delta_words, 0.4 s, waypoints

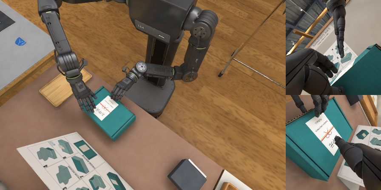R -246 740 322, -34 94 -5, 67 20 -72, 24, tips 47 87 62, 22 119 84, 4 128 86, -15 122 82, -34 103 72. L -95 779 346, -43 61 -67, 38 79 47, 28, tips 13 -19 105, 17 -60 105, 3 -59 105, -10 -60 102, -23 -62 92. Base. Camera 861, 5 91 42, 100 -6 0

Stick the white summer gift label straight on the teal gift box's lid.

R right 0 close 1t499500501i501502497m500500500r500500500l500499500 L right 46 up 36 near 25 tipaway 0 close 1t500500499i500500500m500500500l500500500 B500500500
